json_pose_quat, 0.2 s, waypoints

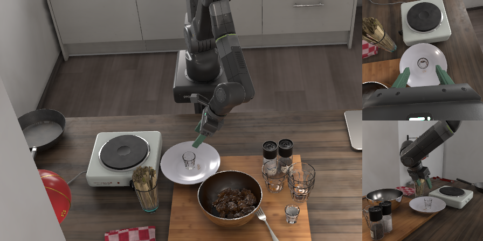R 583 7 178, -3 -53 -85, -100 6 0, 68. Camera 1958 179 1462, -75 -12 -65, -7 99 -10
{"arm": {"position": [0.583, 0.007, 0.178], "rotation": [0.199, 0.658, -0.701, 0.190], "gripper": 0.068}}

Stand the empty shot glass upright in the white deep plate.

{"arm": {"position": [0.583, 0.008, 0.190], "rotation": [0.200, 0.658, -0.701, 0.186]}}
